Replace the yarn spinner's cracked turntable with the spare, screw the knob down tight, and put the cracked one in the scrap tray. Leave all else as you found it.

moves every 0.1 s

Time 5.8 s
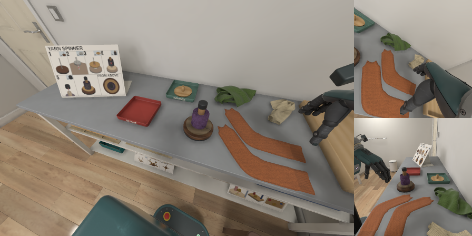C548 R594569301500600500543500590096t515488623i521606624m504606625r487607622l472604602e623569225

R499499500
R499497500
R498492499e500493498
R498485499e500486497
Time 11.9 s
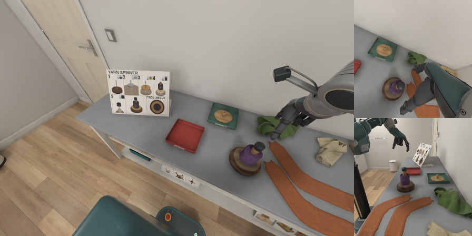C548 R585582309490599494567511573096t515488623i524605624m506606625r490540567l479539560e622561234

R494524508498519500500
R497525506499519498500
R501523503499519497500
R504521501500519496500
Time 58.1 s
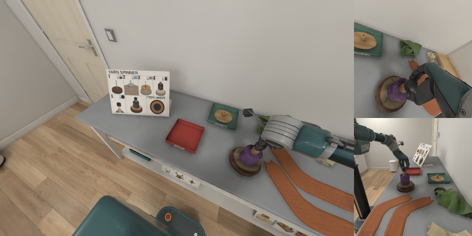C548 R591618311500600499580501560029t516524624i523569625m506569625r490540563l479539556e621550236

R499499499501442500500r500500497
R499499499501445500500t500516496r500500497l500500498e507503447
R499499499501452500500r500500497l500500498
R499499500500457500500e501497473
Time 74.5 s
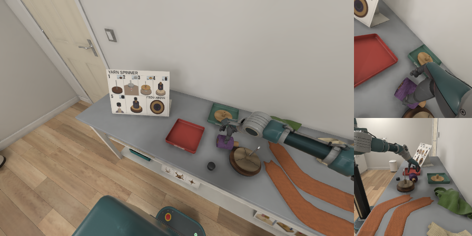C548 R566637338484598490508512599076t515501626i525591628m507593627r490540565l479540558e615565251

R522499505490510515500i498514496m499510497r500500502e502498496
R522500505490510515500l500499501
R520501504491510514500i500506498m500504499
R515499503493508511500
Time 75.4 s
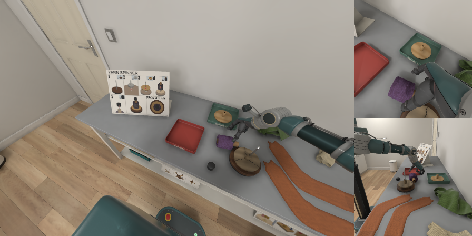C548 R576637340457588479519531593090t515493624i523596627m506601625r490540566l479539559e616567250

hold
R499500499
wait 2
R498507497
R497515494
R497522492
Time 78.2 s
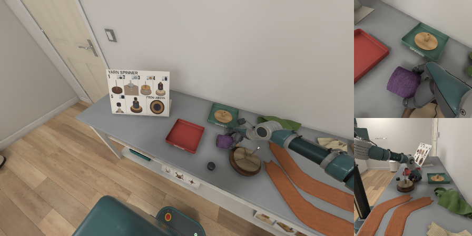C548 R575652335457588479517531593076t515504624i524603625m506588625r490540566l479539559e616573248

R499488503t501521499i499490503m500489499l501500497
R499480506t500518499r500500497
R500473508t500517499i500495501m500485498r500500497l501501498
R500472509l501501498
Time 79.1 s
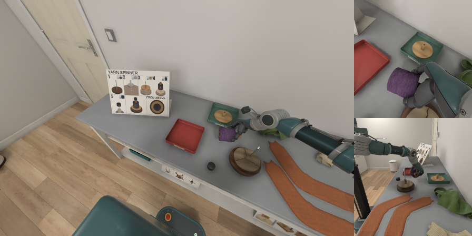C548 R576640339457588479517531593068t515507624i524593628m506588625r491540558l479540552e616568250

R498499499
Rm501487498r499501499l500501499
R498499499500500499500
R497499500500498495500
R494498499500496491500i499500500r500502499
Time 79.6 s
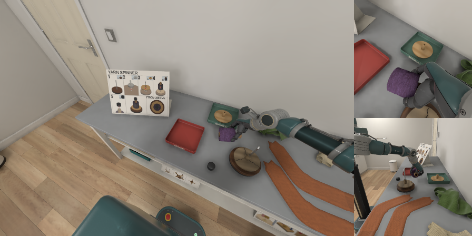C548 R575640339460589478517531594068t515507624i524593628m506588625r490541556l478542551e615568250

R490497499501493485500e495485512
R487498498501490479500
R485498498501489475500
R485499498502489475500
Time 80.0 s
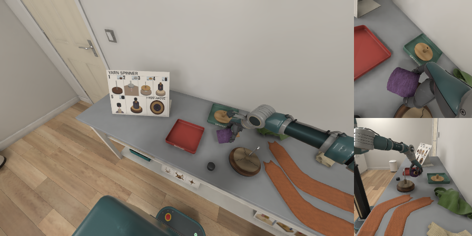C548 R572640339488596476513526596068t516507624i523593628m506588625r490543556l478542551e613562257

R485498497503488475500
R486499496503488474500
R485499496504488474500e482488524
R485500496505488475500
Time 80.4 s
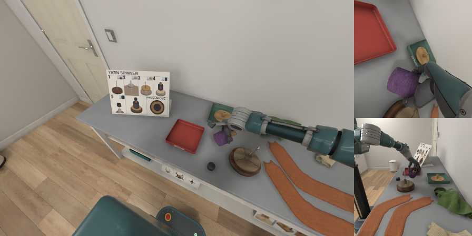C548 R569640338522596480506519598068t516507624i523593628m506588625r490543556l478542551e607557266

R485500496506488475500
R485501495506488475500
R486502495507488475500
R486502495508488475500
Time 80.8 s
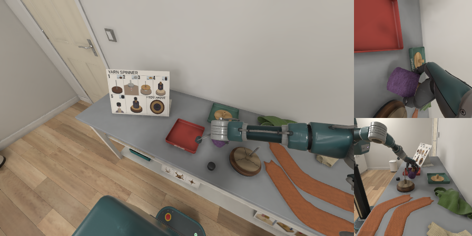C548 R564639337560580497493509599068t516507624i523593628m506588625r490543556l478542551e599555275

R487502495508488475500
R488503496509488476500t499519499i500499500e476512520
R491504497509489479500
R493505497507491483500e493530504
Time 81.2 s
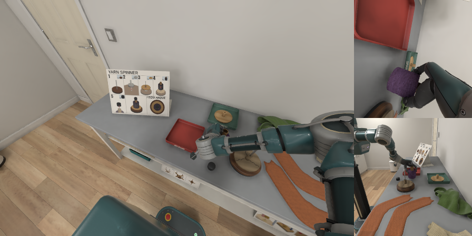C548 R561639336581556518478501597068t516507625i523593628m506588625r490543556l478542551e589559283

R494509498504495489500e499532499
R496514497e500529497
R497509499e498515499
R498504499
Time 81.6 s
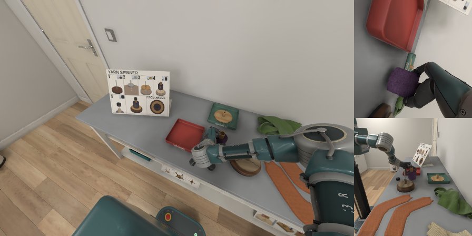C548 R560643336585547523473500596068t515507625i524593628m506588625r490543556l478542551e589570282

hold
hold
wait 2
R498503500500500499500e500506499
R498507501499500498500e500512498
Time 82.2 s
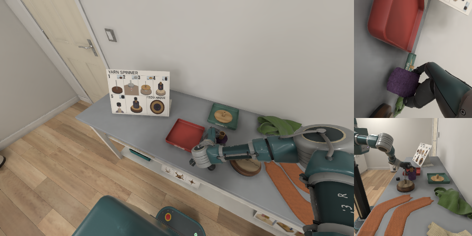C548 R560644336585547523473500596068t515507625i524593628m506588625r490543556l478542551e589571282

R498510502498500498500e499514498
R498508502498500498500e499512498
R498505501
hold
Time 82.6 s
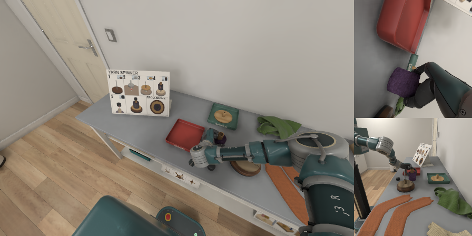C548 R559647337587545522474503596068t514507625i523593628m506588625r490543556l478542551e589576281

hold
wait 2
R499502498t501510500i500501500m500493499
R499502498499499500500t501500500i500501500m500499500
Rt500499500m500501500
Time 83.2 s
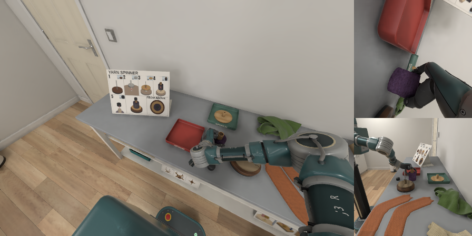C548 R559647337586545522473503596069t513506625i523593628m505589625r490543556l478542551e589576281

Rt500498500i500501500m501501500
R498501499500499500500t500498500m501502500
R497499499t501498500i500501500m500503500
R493492498t501489500i500505499m500510500r500498504l500499501
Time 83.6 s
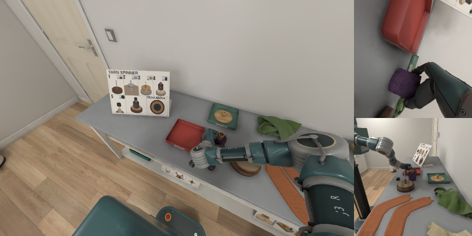C548 R559648336586545523472504596074t513504624i523594628m506591625r490543556l478542551e589576281

R489483497t501490500i501508498l501498505
R487471497t501492500i501509498r500498507l500499504
R489461497i500507498l500499503e502477503
R498453496499500502500l500500502e511469496
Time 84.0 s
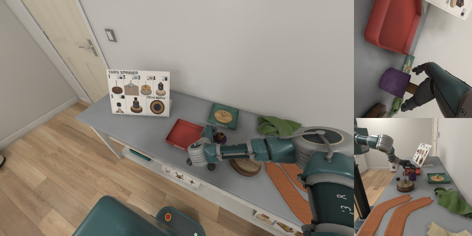C548 R555637335586546524472504596093t514493624i524602625m506600625r490541562l478540555e589570282

R508453493498501505500r500500502e522468486
R518462490496503517500i500499500r500500502l500500502e537473469
R523474487493505528500r500500502
R527481485491506535500i500497501r500500502l500500502
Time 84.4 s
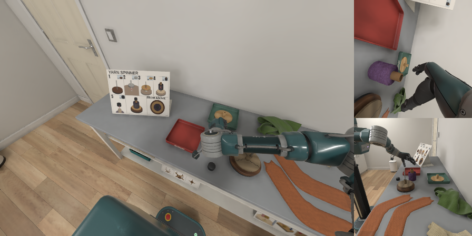C548 R561623331574564517474503597093t514493625i523603625m506600625r490541565l478540557e603559271

R530484483492506537500i500497500
R532486482493506538500
R533487481493506537500
R534488481494506537500l501499501
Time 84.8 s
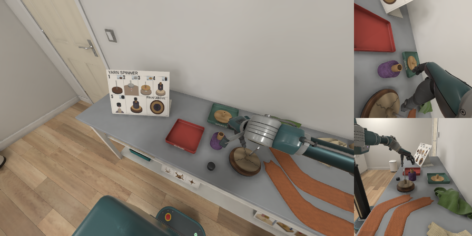C548 R572618324533594504481503598091t514493625i523600625m506600625r490541566l478540559e620558241

R534488481495507538500
R534489480495507538500
R533491481496506538500
R530494483497506536500
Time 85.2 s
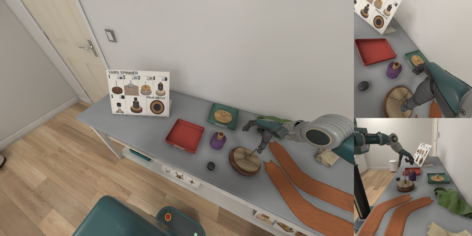C548 R582614317487599497488501599092t514493625i523600625m506600625r490540566l479539560e624560216

R527497485498505532500
R517504490499503521500
R508509494499502510500
R500508497
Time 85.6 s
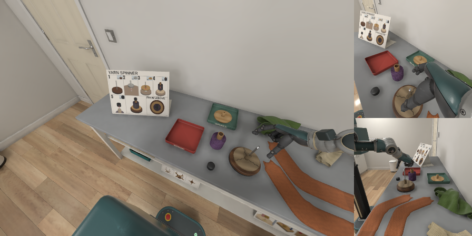C548 R591614312450587497494500600092t514493625i523600625m506600625r490540566l479539560e623563208

hold
R498501499
hold
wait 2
R498507500t501504500i500493500m500494500
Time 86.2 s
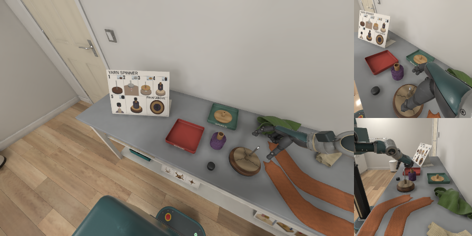C548 R591615311450587497494500600092t514493625i523600625m506600625r490540566l479539560e624564208

R498515501t501510500i500488500m500489500
R499526500t500510500i500487500m500488500e500506505
R500533500t500509499i501487500m500488500e500506505
R499537498t500510499i500487500m500488500
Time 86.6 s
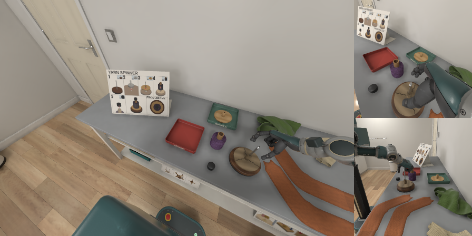C548 R591625312450587497494501600067t515504625i523585625m506587625r490540566l479539560e624566209

R498537498t500511500i500488500m500488500
R498537497t500512500i500495500m500490500
R498535498t500510500i500496500m500495500
R499529499t500501500m500499500
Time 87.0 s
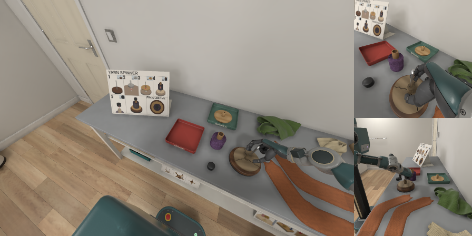C548 R591640311450586497494501600042t515517624i524575625m506574625r490540566l479539560e623571212

R499520499t500506499i500493499m500496499r500500498l500500499
R500510499t500502500i500499500m500499500r500499500l500501500
Rt500506499i500498500m500497499r500500499
Rt500500501i500503501m500501501r500500501l500500501
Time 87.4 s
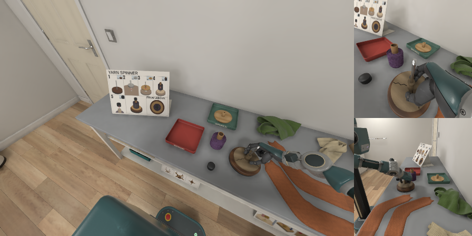C548 R591646311450587497494500600034t515522624i524571625m506572625r490540565l479540559e623573213

Rm500501500
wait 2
R498499502t500504500i500496500m500497500
R498499503501499500500t500507500i500494500m500496501
R498499503i500494500m500496501
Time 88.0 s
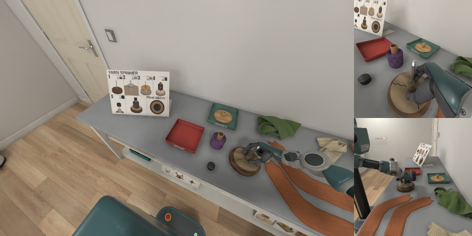C548 R591646312450587497494500600031t515524625i524570626m506571625r490540566l479539560e623574213

R498499501500499500500t500506500i500494500m500495500
R498499500t500506500i500494500m500494500
R499499500500499500500i500494500m500494500
Rt500500499i500494500m500494500
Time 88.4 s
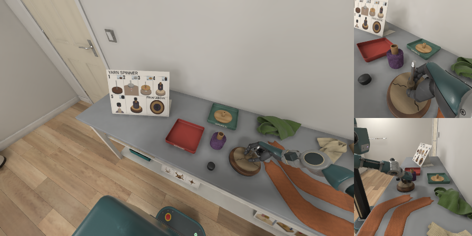C548 R591646312450586496493500600019t515530625i524563626m506564626r490540566l479539560e623574214

R499500500500499500500t500499499i500493499m500494499
R498500500i500499499m500494499
Rm500495500
Rm500495500
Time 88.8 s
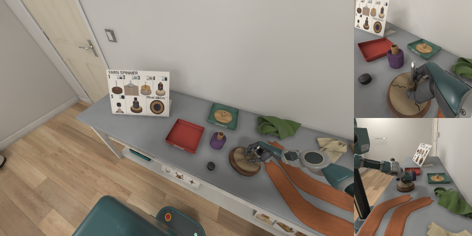C548 R591646312450586496492500600017t515527624i524560625m506558625r490540566l479539560e623574214

Rt500505499i499497499m500499499l500500499
R499499499t501511498i499494499m500497498r500500497l500500498
R498495499t501510498m500498498l501500497
R497490499m500497498r500500497
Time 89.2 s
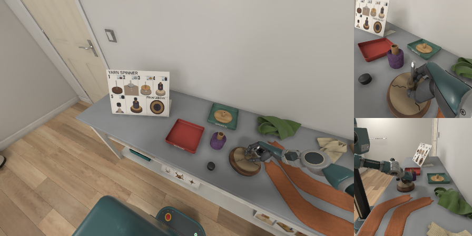C548 R591645312450586496492500600014t515529624i524560625m506558625r490540564l479539558e623574214

R497481500t501509497i499494498m500495497r500500497l501501497e502489498
R498473500r500500497
R498464499t502511497i499494498r500500497l500500498
R498460498t502510498r500500497l500500498
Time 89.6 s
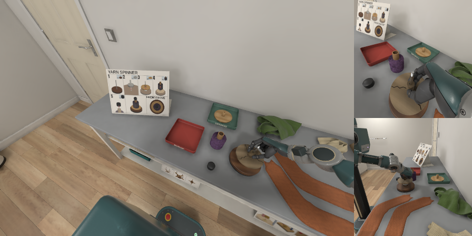C548 R591635312450586496492500600014t514529624i524559625m507558625r490540561l479540555e623568212

R497458499t503510498l500500498
R497458499t503511497i499494498m499494497r500501497l500501498
R496459499t504513497i499493498m499493497l500501498
R496461499
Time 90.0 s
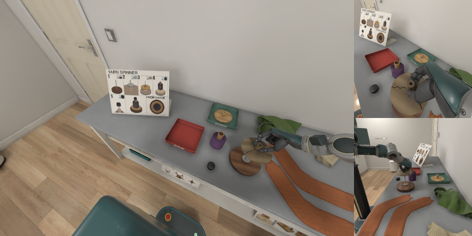C548 R590618312450587496492500600014t514530624i524559625m506559625r491541558l479541553e623564209

R498468500r499501499l500501499
R500476500i498492497l500501499
R500487500r499501499e501493501
Re499497501
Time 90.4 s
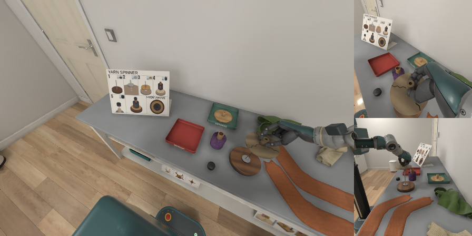C548 R591608312450586496492500600014t515529624i523559625m506558625r490542557l478542551e624561208

hold
hold
hold
R492496503
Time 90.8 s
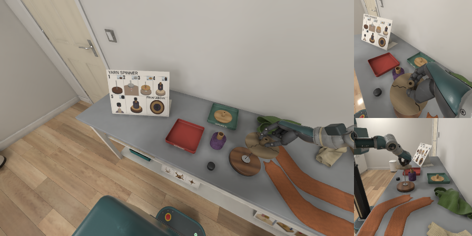C548 R591609312450586496492500600014t515529624i523559625m506558625r490542556l478542551e624562208

R484493508500499500500
R469493516500494500500
R457496523500488500500e500499539
R448498528500485500500e497499550
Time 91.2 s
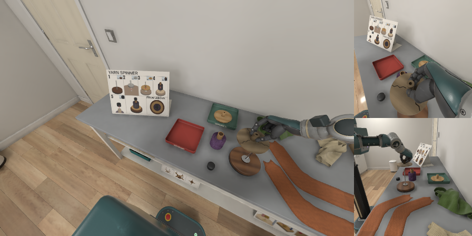C548 R582607317450586493487500599014t515529624i523559625m506558625r490542556l478542551e624561218

R446497530500486501500t501514496i499492497r500501499e494499552
R444497531500487501500
R443498531500487501500
R442499532500486501500
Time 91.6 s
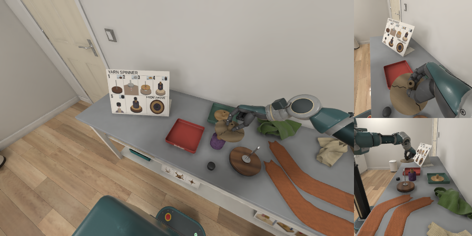C548 R558605330452586481464500593014t515529624i523559625m506558625r490543556l478542551e620561240

R442500532500486501500e474505559
R441501533500486500500e469504557
R441502533501486500500e463504557
R443511531500485501500e457512555
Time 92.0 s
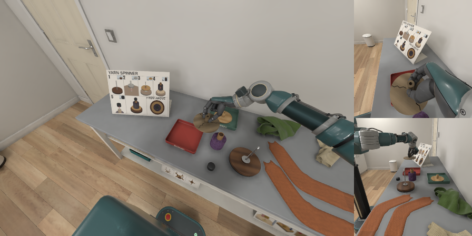C548 R535607343456585471446500584014t515529624i523559625m506558625r490543556l478542551e607564265

R448521528500485501500
R459537521500490500500
R472550514
R486560506e481533507
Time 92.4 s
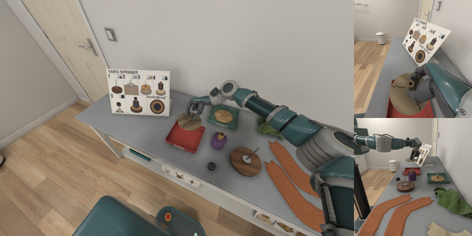C548 R518620352460585464434501575014t515529624i523559625m506558625r490543556l478542551e592572280

R495563501e485534502
R499559499e487532499
R500551500e486529499
R500537500e488522500
